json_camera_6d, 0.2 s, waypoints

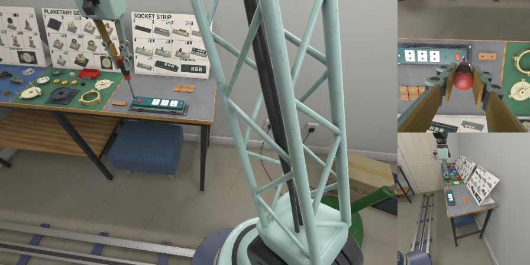R -296 -270 704, 0 64 77, -97 -18 15, 31. Base. Camera 591, 0 -64 -77
{"arm": {"position": [-0.296, -0.270, 0.704], "rotation": [-0.235, 0.749, -0.619, -0.972, -0.182, 0.149], "gripper": 0.031}, "base": [0.000, 0.000, 0.000]}

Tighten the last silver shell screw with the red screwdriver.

{"arm": {"position": [-0.296, -0.270, 0.704], "rotation": [0.129, 0.764, -0.632, -0.992, 0.098, -0.084], "gripper": 0.022}, "base": [0.000, 0.000, 0.000]}
